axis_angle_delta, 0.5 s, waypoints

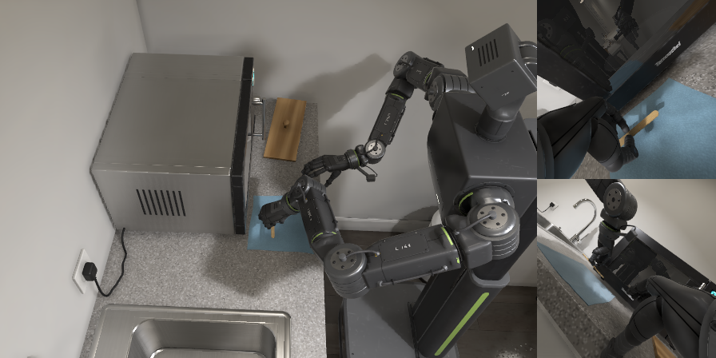R 393 -197 942, 61 20 -76, 73 23 64, 81, tips 13 -10 103, 18 89 104, 3 90 105, -10 90 102, -24 88 86. L 530 -29 942, 0 1 -100, -100 -1 0, 1, tips 15 -29 91, 16 -47 91, 5 -37 54, -9 -35 48, -18 -35 44. Camera 523 768 2133, 2 -63 -78, -100 -4 1

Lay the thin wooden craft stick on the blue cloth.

right position: 0.0 0.1 0.0; rotation: -0.54 0.66 0.52 0.1; thumb: 0.0 0.0 0.0; index: 0.0 0.0 0.0; middle: 0.0 0.0 0.0; ring: 0.0 0.0 0.0; little: 0.0 0.0 0.0
left position: 1.5 -2.3 -3.0; rotation: -0.80 -0.22 -0.55 0.8; gripper: 0.0; thumb: 0.1 -0.5 -0.2; index: 0.0 0.4 -0.2; middle: 0.0 0.0 0.0; ring: 0.0 0.0 0.0; little: 0.0 0.1 0.1
